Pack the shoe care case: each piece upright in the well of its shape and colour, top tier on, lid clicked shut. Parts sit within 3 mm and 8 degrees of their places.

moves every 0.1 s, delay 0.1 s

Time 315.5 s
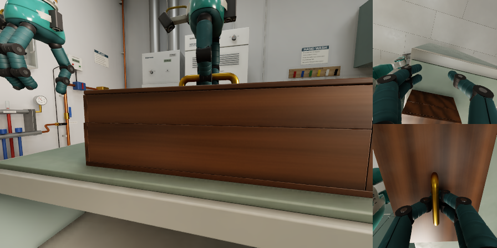C505 R509490312502600500524499597000t500498642i512501643m488500644e581443308 L430487323500600500505500600051t500535646i512467647m488467647e382452270

R499496501t500479503i500521503m500520502
R499496500t500477504m500525503
R500497500t500481503i500518502
R500499500t500490501
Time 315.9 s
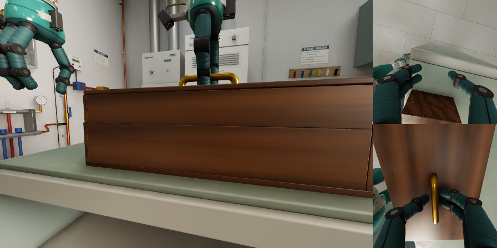C505 R508488312502600500524500597030t500475646i512521646m488523647e581442308 L430487323500600500505500600051t500535646i512467647m488467647e382452270

Rt500496500
Rm500502500
hold
R500499500
R500496500
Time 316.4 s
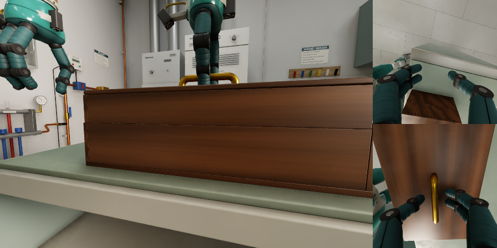C505 R508488312502600500524500597040t500471646i512528647m488528647e581442308 L430487323500600500505500600051t500535646i512467647m488467647e382452270

R500491500
R500484500
R501477500t500496500i500504500m500504500
R506471498500502500500t500494500i500506500m500506500
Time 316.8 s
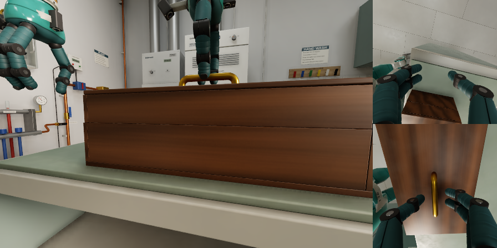C505 R509482312502600500524500597041t500470646i512529647m488529647e580440307 L430487323500600500505500600051t500535646i512467647m488467647e381452270

R514470496500504500500
R527480493500508500500
R537493491500511500500e535496483
R541500490500512500500e539499480
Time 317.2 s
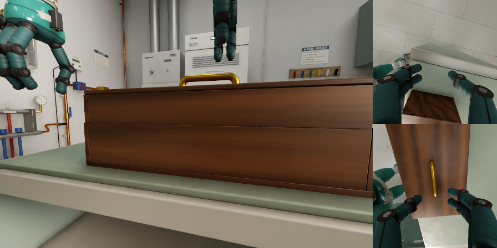C505 R519473309501600500535499594051t500466646i512534647m488533647e590436301 L430487323500600500505500600051t500535646i512467647m488467647e382452270

R541501489500513500500e539502479
R539501487500513500500e537504477
R538502487499512500500e535505474
R539502488499512500500e534506472
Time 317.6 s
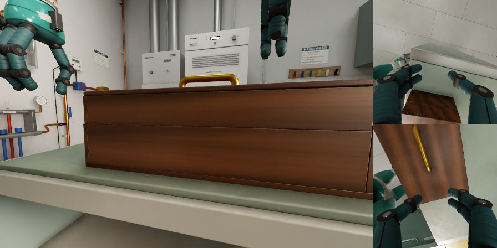C505 R537474304500600500552500585051t500465646i512534647m488533647e607438291 L430487323500600500505500600051t500535646i512467647m488467647e381452270

R539501488500512500500
R540502487500512500500
R540503488500512500500
R540502488500512500500
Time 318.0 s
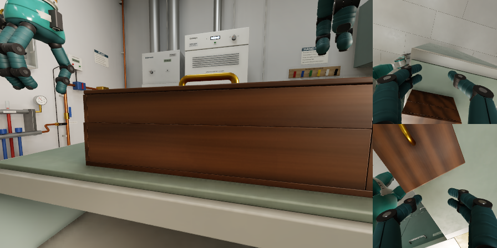C505 R555474299500600500567500574051t500465646i512534647m488533647e621442276 L430487323500600500505500600051t500535646i512467647m488467647e381452270

R538501488499512499500
R532500490499510499500
R525500492500508500500
R517500494500505500500
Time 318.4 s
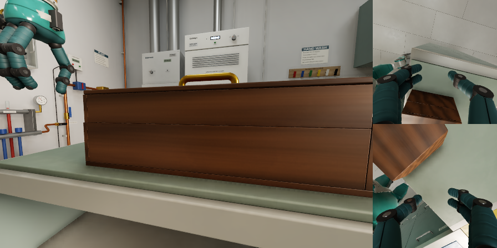C505 R569475294500600500578500563051t500465646i512534647m488533647e630445261 L430487323500600500505500600051t500535646i512467647m488467647e381452270

R511501497500503500500
R505501499
hold
hold
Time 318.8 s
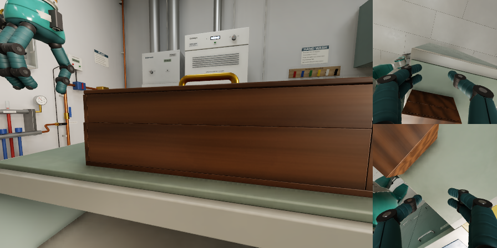C505 R572475293499600500580500561051t500465646i512534647m488533647e631446258 L430487323500600500505500600051t500535646i512467647m488467647e381452270

hold
hold
hold
hold
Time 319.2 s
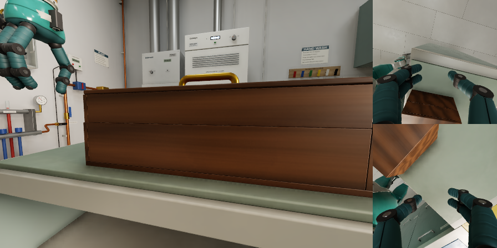C505 R572475293500600500580500561051t500465646i512534647m488533647e631446258 L430487323500600500505500600051t500535646i512467647m488467647e382452270

hold
hold
hold
hold
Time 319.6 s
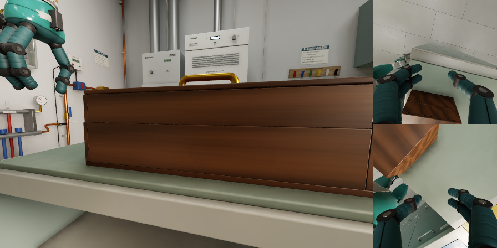C505 R572475293500600500580500561051t500465646i512534647m488533647e631446258 L430487323500600500505500600051t500535646i512467647m488467647e382452270

done
